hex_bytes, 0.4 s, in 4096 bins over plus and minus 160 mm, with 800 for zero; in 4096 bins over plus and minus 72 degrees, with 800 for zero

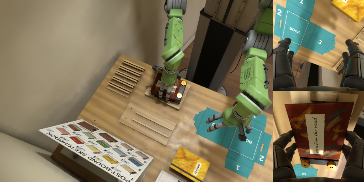R 76 965 508, -3 100 -5, 40 6 91, 108, tips 18 -65 146, 18 59 146, -18 60 146, -18 -65 146. L 292 846 254, 0 100 0, -100 0 7, 126, tips 18 74 147, 18 -74 147, -18 -74 147, -18 74 147. Base. Camera 1014, -8 89 45, 100 9 0

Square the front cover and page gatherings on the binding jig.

82983380682C80888643E80081E7FF8007D67FF8007D57FF80082E808800800800800800800000800800800800800800800800800800800800800800800
